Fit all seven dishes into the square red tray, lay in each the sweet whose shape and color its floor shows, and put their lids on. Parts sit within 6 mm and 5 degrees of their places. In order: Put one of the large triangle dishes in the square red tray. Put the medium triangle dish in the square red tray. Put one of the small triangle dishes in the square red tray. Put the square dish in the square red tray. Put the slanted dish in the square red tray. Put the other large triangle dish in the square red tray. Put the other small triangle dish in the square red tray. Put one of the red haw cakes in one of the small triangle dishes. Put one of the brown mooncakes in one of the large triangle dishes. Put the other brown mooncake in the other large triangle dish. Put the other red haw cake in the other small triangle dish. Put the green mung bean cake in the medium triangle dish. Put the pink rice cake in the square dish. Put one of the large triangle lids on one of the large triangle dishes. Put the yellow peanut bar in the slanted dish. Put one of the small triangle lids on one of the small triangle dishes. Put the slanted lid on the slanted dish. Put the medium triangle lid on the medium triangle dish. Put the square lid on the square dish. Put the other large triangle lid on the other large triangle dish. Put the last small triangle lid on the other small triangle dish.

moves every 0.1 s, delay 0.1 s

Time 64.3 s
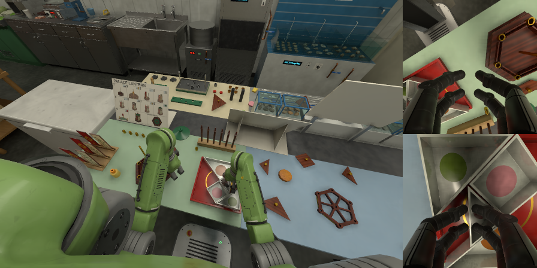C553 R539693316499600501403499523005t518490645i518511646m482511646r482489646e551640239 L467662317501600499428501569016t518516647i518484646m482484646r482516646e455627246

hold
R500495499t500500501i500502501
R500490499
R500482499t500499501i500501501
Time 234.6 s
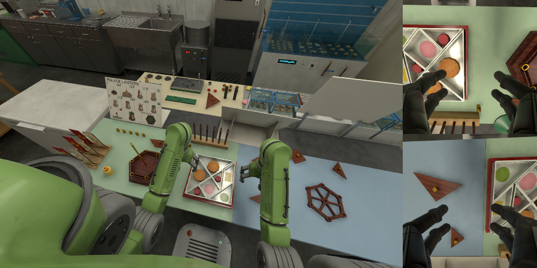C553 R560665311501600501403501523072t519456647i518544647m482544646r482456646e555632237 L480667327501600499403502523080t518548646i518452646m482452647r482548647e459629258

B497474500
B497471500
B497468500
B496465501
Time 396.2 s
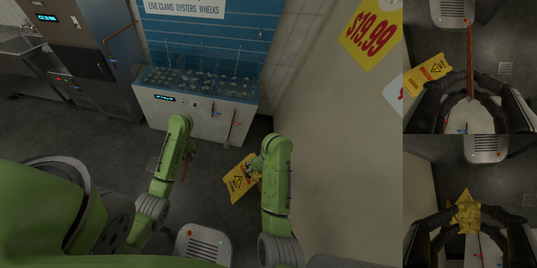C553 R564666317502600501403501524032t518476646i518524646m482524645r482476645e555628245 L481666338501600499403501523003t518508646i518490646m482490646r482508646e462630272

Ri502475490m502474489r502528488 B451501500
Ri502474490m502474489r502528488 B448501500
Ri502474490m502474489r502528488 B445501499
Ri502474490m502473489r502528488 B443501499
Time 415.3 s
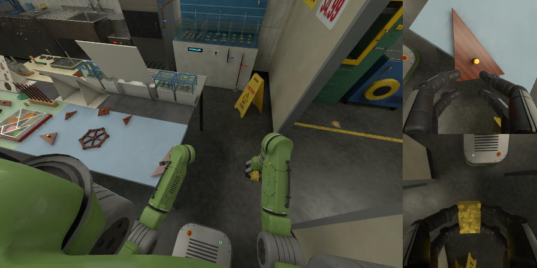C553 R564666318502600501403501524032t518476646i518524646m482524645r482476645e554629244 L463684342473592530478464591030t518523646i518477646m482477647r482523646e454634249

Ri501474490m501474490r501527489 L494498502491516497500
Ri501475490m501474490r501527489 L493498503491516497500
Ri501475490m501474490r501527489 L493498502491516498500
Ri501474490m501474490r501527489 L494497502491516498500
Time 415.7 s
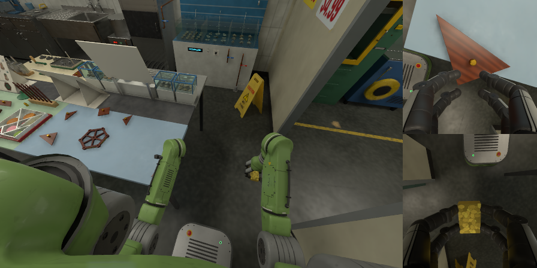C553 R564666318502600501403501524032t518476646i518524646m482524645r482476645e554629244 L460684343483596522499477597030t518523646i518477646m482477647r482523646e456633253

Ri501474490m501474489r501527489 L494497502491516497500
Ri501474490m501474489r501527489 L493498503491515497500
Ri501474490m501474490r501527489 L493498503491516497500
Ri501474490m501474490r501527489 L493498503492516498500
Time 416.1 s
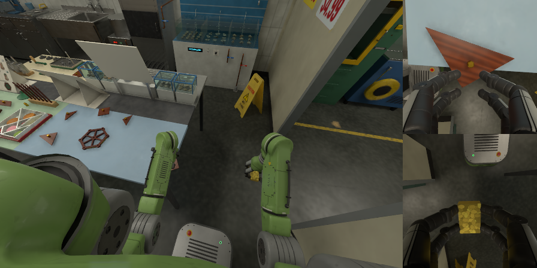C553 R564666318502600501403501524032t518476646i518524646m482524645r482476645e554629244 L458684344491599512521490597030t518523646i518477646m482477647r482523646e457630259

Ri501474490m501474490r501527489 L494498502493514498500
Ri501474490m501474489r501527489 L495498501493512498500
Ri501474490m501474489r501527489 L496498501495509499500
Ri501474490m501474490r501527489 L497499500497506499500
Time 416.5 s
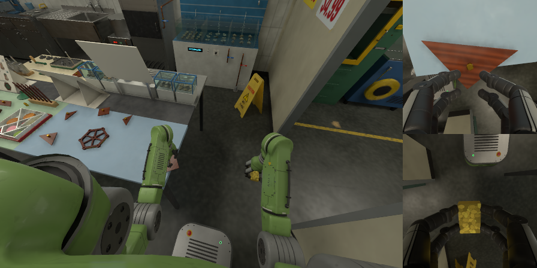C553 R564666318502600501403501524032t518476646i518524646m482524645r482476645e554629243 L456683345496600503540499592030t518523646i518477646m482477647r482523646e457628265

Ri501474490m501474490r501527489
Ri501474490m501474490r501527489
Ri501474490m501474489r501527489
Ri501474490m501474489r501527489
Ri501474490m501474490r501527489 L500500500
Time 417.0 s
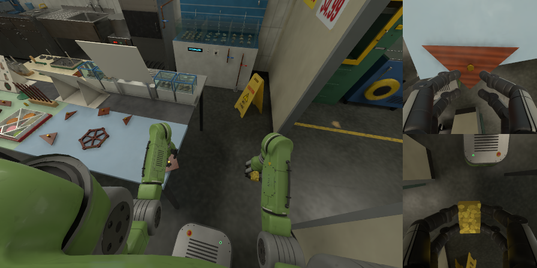C553 R564666318502600501403501524032t518476646i518524646m482524645r482476645e554629243 L456683345496600501543500590030t518523646i518477646m482477647r482523646e457628266

Ri501474490m501474490r501527489 L501504500
Ri501474490m501474489r501527489 L501509500
L502515500
L502519500499500501500
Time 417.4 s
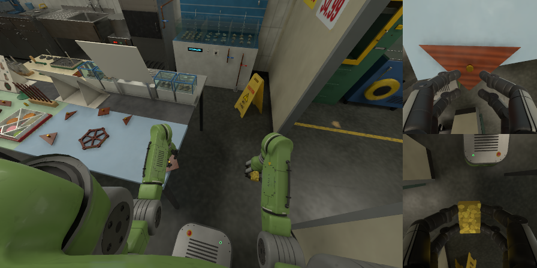C553 R564666318502600501403501524032t518476646i518524646m482524645r482476645e554629243 L456687346496600501543501590030t518523646i518477646m482477647r482523646e457629266

L502519500
L501517500
L500514499
L500510498
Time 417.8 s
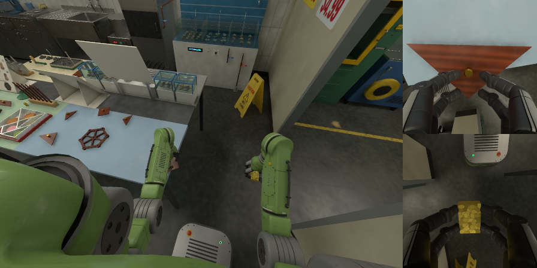C553 R564666318502600501403501524032t518476646i518524646m482524645r482476645e554629243 L457695346496600500543502590030t518523646i518477646m482477647r482523646e457631267

L500507499
L500505499
hold
hold
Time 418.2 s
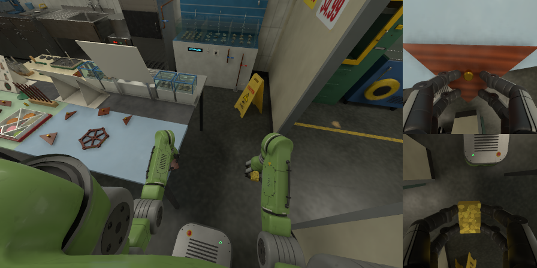C553 R564666318502600501403501524032t518476646i518524646m482524645r482476645e554629244 L457697346496600500543502590030t518523646i518477646m482477646r482523646e457632267

hold
L500500498
L499500497
hold
L500500498
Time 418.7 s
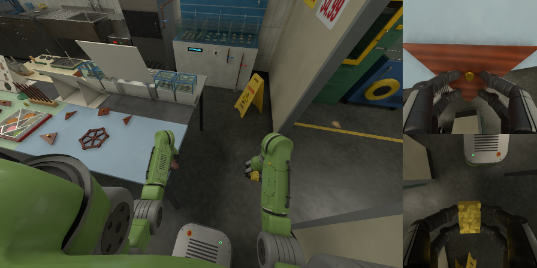C553 R564666318502600501403501524032t518476646i518524646m482524645r482476645e554629243 L457697345496600500543502590030t518523646i518477646m482478646r482523646e457632266

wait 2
Lt500498500i500502500m500502500r500498500
Lt500495500i500504500m500504500r500496500
hold
Lt500495500i500504500m500504500r500496500
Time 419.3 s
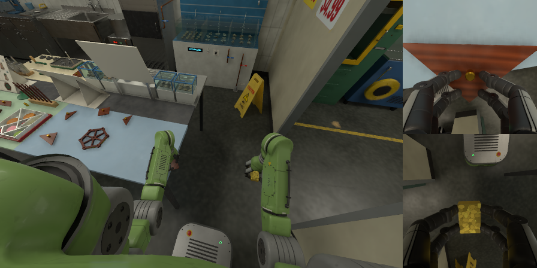C553 R564666318502600501403501524032t518476646i518524646m482524645r482476645e554629244 L457697345496600500543502590025t518520646i518479646m482480646r482521646e457632266

Lt500495500i500504500m500504500r500496500
Li500504500m500504500r500496500
Lt500495500i500504500m500504500r500496500
Lt501500500i500504500m500504500r500496500
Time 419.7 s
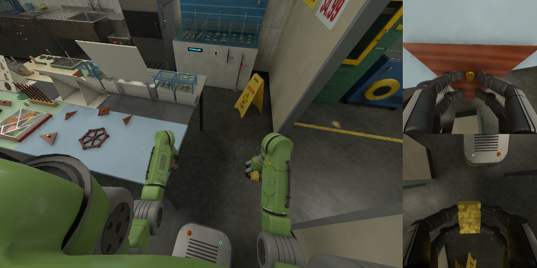C553 R564666318502600501403501524032t518476646i518524646m482524645r482476645e554629244 L457697345496600500543502590015t518515647i518484646m482484646r482517646e457632266

Lt500501500i500504500m500504500r500496500
Li500499500m500504500r500496500
L500496499i500499500m500504500r500496500
L500491499m500504500r500496500
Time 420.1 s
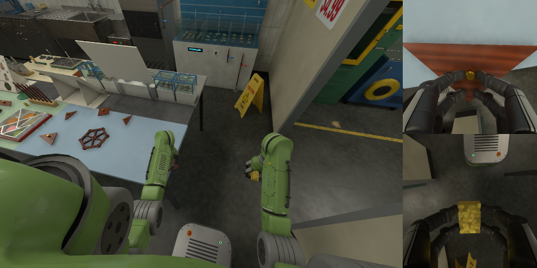C553 R564666318502600501403501524032t518476646i518524646m482524645r482476645e554629244 L457697345496600500543502590015t518516647i518485647m482488646r482512646e457632266

L500487500m500504500r500496500
L500488499m500504500r500496500
L500492499500499500500m500504500r500496500
Lm500504500r500496500
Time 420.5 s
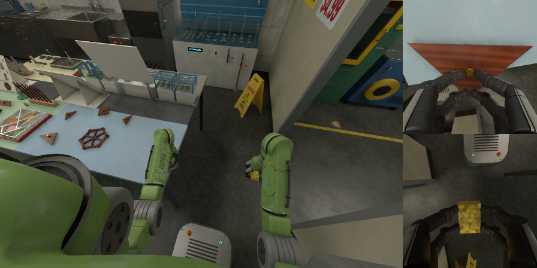C553 R564666318502600501403501524032t518476646i518524646m482524645r482476645e554629243 L457692345496600500543502590016t518516647i518484647m482492646r482508646e457631266

L499499499500500500500t500493497i500510496m500509496r500492496
Lt500480491i500528487m500525485r500475485
L500500499t500496500i500504500m500502500r500497500
Lt500501503i500498504
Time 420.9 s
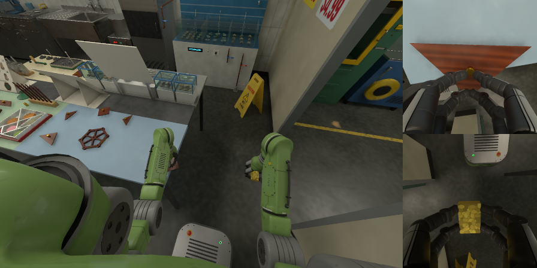C553 R564666318502600501403501524032t518476646i518524646m482524645r482476645e554629243 L457692345496600500543502590000t518507643i518495642m482495646r482505645e457631266

Lt500501503i500498504
Lt500508501i500491501m500490499r500510499
L500499499500500499500t500513500i500486500m500485499r500516499
L500500499499500498500t500513500i500486500m500485499
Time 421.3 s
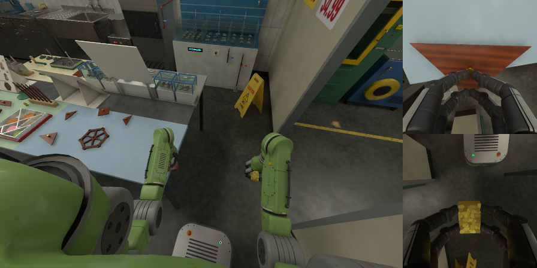C553 R564666318502600501403501524032t518476646i518524646m482524645r482476645e554629243 L457692345496600500543502590007t518512647i518489646m482490647r482509647e457631266

L500501499499500497500m500490500
L499504499
L499508500500500499500r500502500
L500509500500500499500
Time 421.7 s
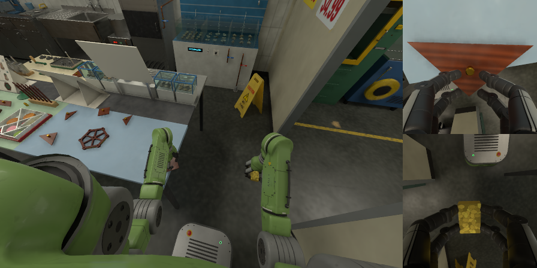C553 R564666318502600501403501524032t518476646i518524646m482524645r482476645e554629243 L457693345499600499543501590029t518523647i518477647m482478646r482522646e456631267

L500506500
L500503499
L500501499
hold
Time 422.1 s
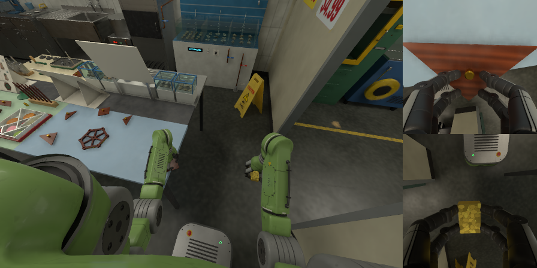C553 R564666318502600501403501524032t518476646i518524646m482524645r482476645e554629243 L457696345500600499543501590030t518523647i518477647m482477646r482523647e456632267

hold
L500500499
L499501499
hold
hold
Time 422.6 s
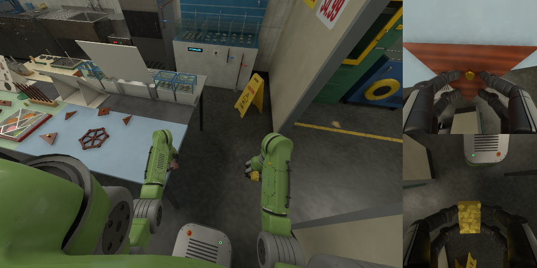C553 R564666318502600501403501524032t518476646i518524646m482524645r482476645e554629243 L457696345500600499543501590030t518523647i518477647m482477646r482523647e456632267

hold
Lt500495500i500505500m500505500r500495500
hold
Lt500495500i500505500
Lt500495500i500505500m500505500r500495500
Lt500495500i500505500m500505500r500495500
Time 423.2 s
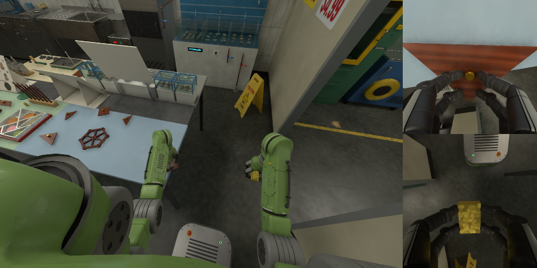C553 R564666318502600501403501524032t518476646i518524646m482524645r482476645e554629243 L457696345500600499543501590020t518517647i518482647m482482646r482518647e456632267

Lt500495500i500505500m500505500r500495500
Lt500495500i500506500m500505500r500495500
Lt501500500i500501500m500505500r500495500
Lt500501499i500500499m500505500r500495500
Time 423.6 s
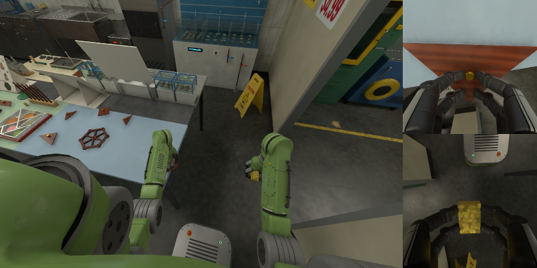C553 R564666318502600501403501524032t518476646i518524646m482524645r482476645e554629243 L457696345500600499543501590013t518514647i518485648m482487647r482513647e456632267

Lm500505500r500495500
Lm500505500r500495500
Lm500505500r500495500
Lt500488496i500518493m500516492r500484492
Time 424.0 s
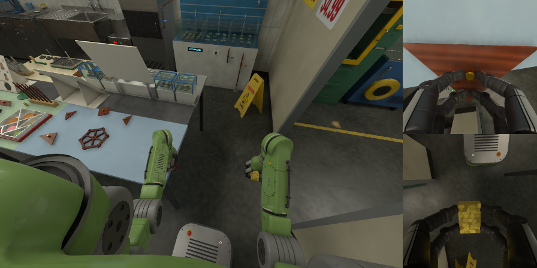C553 R564666318502600501403501524032t518476646i518524646m482524645r482476645e554629243 L457697345500600499543501590015t518515646i518484647m482493647r482507647e456632267

Lt500476488i500534481m500531479r500469479
Lt500469481i500544469m500540466r500460466
Li500542470m500539468r500461468
Lt500472484i500540474m500537472r500463472
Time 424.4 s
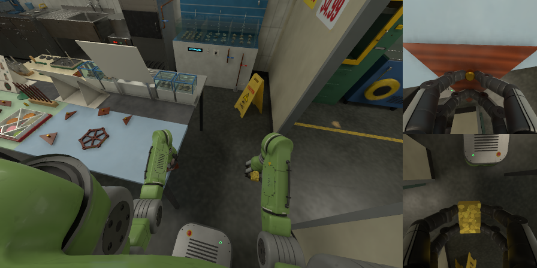C553 R564666318502600501403501524032t518476646i518524646m482524645r482476645e554629243 L457697345500600499543501590009t518512645i518487646m482496645r482505645e456632267

Lt500478488i500533481m500530480r500470480
Lt500484493i500525488m500522487r500478487
Lt500486494i500522490m500519489r500481489
hold
hold
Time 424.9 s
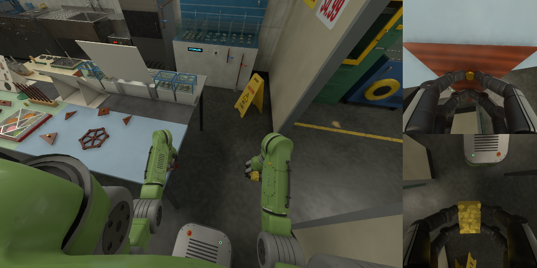C553 R564666318502600501403501524032t518476646i518524646m482524645r482476645e554629243 L457697345500600499543501590010t518513646i518487646m482495645r482505645e456632267

L500497499
L500495499
L500492499
L500490499
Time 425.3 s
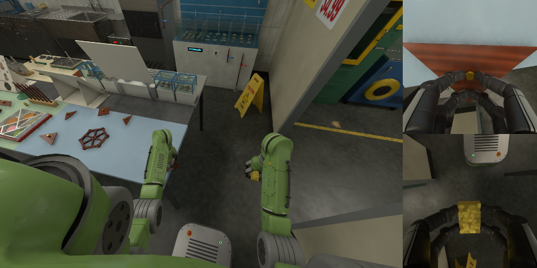C553 R564666318502600501403501524032t518476646i518524646m482524645r482476645e554629243 L457695345500600499543501590010t518513646i518487646m482495645r482505645e456631267

L500489499
L500489500t501482491i500526487m500524486r500476486
L500491500t501479489i500531483m500528482r500472482
L500494499t500476487i500535480m500531479r500468479
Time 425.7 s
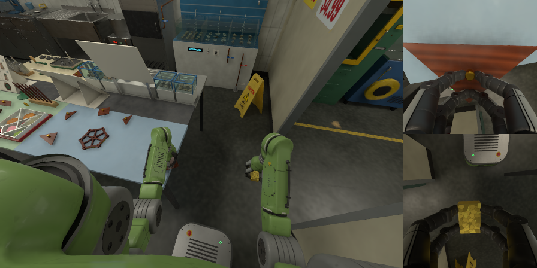C553 R564666318502600501403501524032t518476646i518524646m482524645r482476645e554629243 L457691346500600499543501590010t519513646i518487646m482495645r482505645e456630267

Lt500473485i500538476m500535475r500465475
L500498499t500470482i500541472m500538470r500462470
Lt500469481i500542471m500539469r500461469
Li500543470
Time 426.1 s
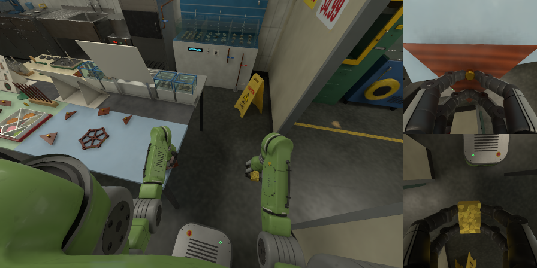C553 R564666318502600501403501524032t518476646i518524646m482524645r482476645e554629243 L457690345500600499543501590009t519512646i518487646m482495645r482505645e456630267

hold
B500504500
B500512500
B499521500
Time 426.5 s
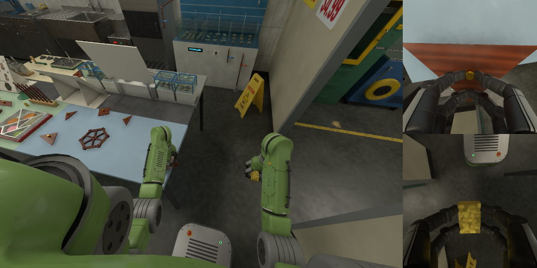C553 R564666318501600502403501524032t518476646i518524646m482524645r482476645e552629244 L456690346499600499543501590009t518512646i518487646m482495645r482505645e455630267

B499530500
B498538500
B498545500
B497550500
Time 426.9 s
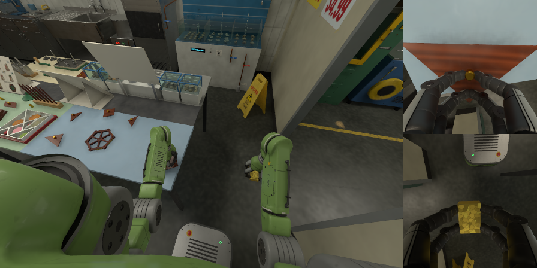C553 R564666318502600501403501524032t518476646i518524646m482524645r482476645e553629243 L456690346500600499543501590009t518512646i518487646m482495645r482505645e456630267

B497556500
B497560499
B497563499
B497564500
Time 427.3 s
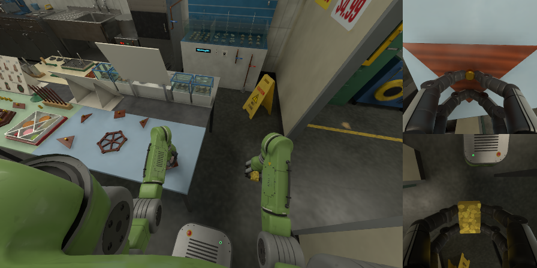C553 R564666318502600501403501524032t518476646i518524646m482524645r482476645e554629244 L456690346499600499543501590009t518512646i518487646m482495645r482505645e456630267

B497565500
B497563500
B496561500
B496558500
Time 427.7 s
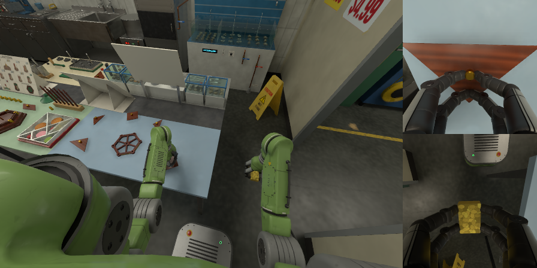C553 R565666317502600501403502524032t518476646i518524646m482524645r482476645e555629243 L457691345500600499543501590009t518512646i518487646m482495645r482505645e457630267

B497554500
B498548500
B498542500
B498534500
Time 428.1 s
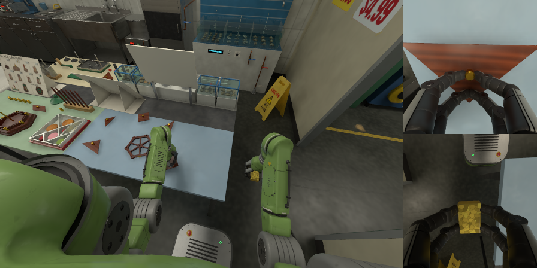C553 R565666318502600501403502524032t518476646i518524646m482524645r482476645e555629243 L457690345500600499543501590009t518512646i518487646m482495645r482505645e458630267

B499526500
B499517500
B500509499
hold
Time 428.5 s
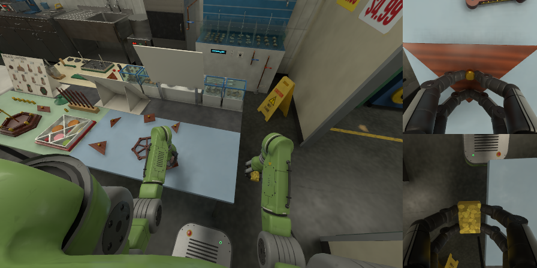C553 R565666317502600501403502524032t518476646i518524646m482524645r482476645e556629243 L458691345500600499543501590009t518512646i518487646m482495645r482505645e458630267

hold
hold
hold
hold
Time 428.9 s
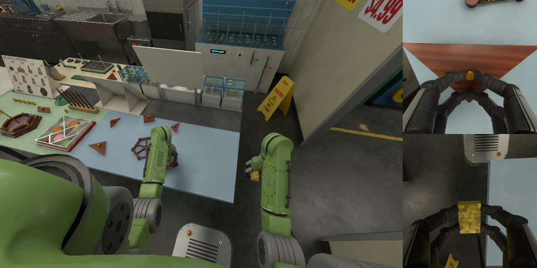C553 R564666318502600501403501524032t518476646i518524646m482524645r482476645e553629243 L456690345500600499543501590009t518512646i518487646m482495645r482505645e456630267

L498494499
L500486499
L505477497
L512473495500499500500
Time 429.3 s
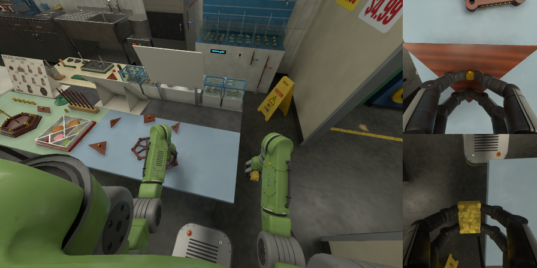C553 R564666318502600501403502524032t518476646i518524646m482524645r482476645e555629243 L457685345500600499543501590009t518512646i518487646m482495645r482505645e457628267

L524475491500495500500
L535480488500490500500
L542485486499488500500
L542487487499489500500
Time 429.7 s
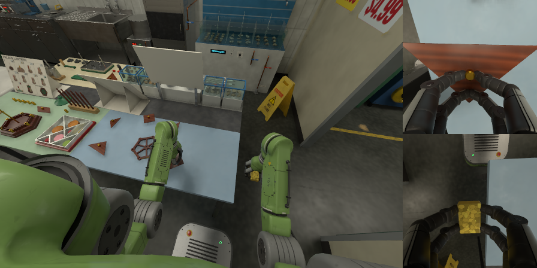C553 R564666318502600501403501524032t518476646i518524646m482524645r482476645e554629244 L470677341499600499532501595009t518512646i518487646m482495645r482505645e458626265

L534491489499492500500
L522494492500494500500
L511497496
hold
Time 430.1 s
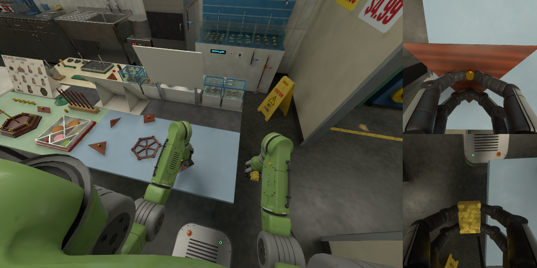C553 R564666318502600501403501524032t518476646i518524646m482524645r482476645e554629243 L480674338499600499523501597009t518512646i518487646m482495645r482505645e459626264

hold
L499499499500500499500
hold
hold
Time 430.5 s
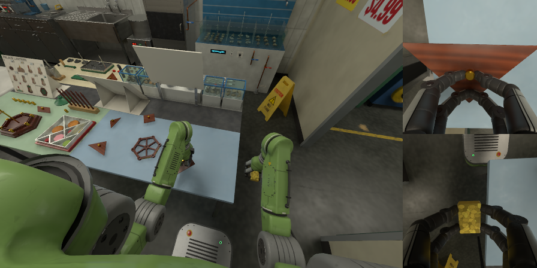C553 R564666318502600501403501524032t518476646i518524646m482524645r482476645e554629243 L480674338500600499523501597009t518512646i518487646m482495645r482505645e459626264

hold
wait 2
B500503500
B501508500
B501512500
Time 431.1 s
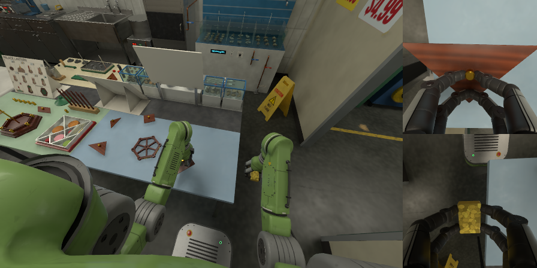C553 R564666318502600502403501524032t518476646i518524646m482524645r482476645e553629244 L480674338500600499523501597009t518512646i518487646m482495645r482505645e458626265

B501516500
B501520500
B501524500
B502528500
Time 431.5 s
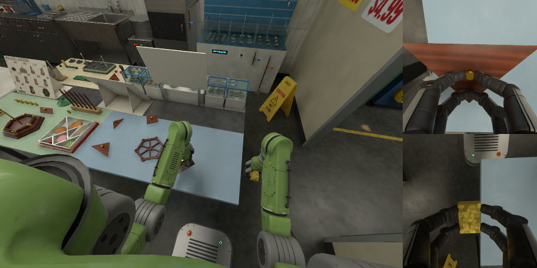C553 R564666318502600501403501524032t518476646i518524646m482524645r482476645e554629244 L480674338500600499523501597009t518512646i518487646m482495645r482505645e459626264

Li501542471 B502531500
B502535500
B502538500
B503542500
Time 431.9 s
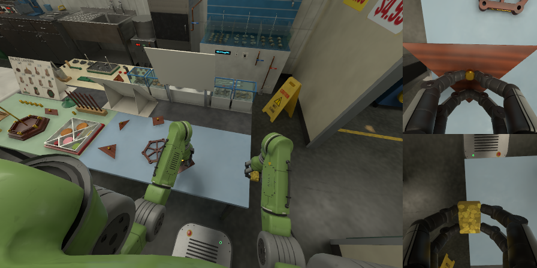C553 R564666318502600501403501524032t518476646i518524646m482524645r482476645e553629244 L480674338500600499523501597009t518512646i518487646m482495645r482505645e458626264

B503545500
B503549500
B503552500
B503554501
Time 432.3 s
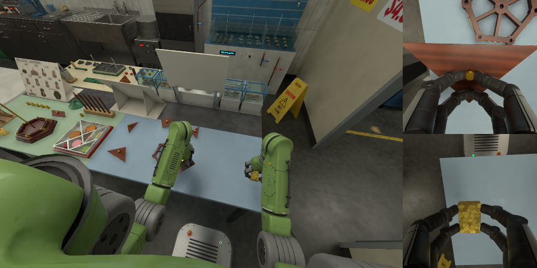C553 R564666318502600501403501524032t518476646i518524646m482524645r482476645e554629244 L480674338500600499523501597009t518512646i518487646m482495645r482505645e459626264

B503556501
B504559500
B504562500
B504564500
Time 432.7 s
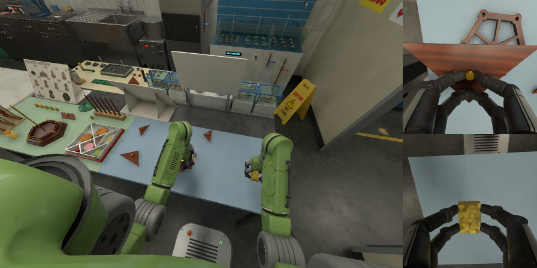C553 R564666318502600502403501524032t518476646i518524646m482524645r482476645e554629244 L480674338500600499523501597009t518512646i518487646m482495645r482505645e459626264

B504566500
B504567500
B504568500
B504569500
